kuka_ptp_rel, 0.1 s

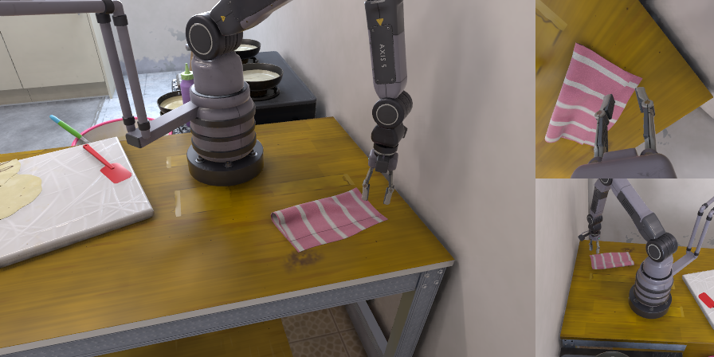R joints 0 54 111 1 14 -104, 411 -1 61, 1 0 -100, 97 23 1, 33. Camera 557 -656 549, -44 69 -57, 84 54 -1

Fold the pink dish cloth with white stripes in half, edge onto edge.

PTP_REL {A1 0.75, A2 -1.40, A3 1.23, A4 -0.57, A5 0.36, A6 2.60}
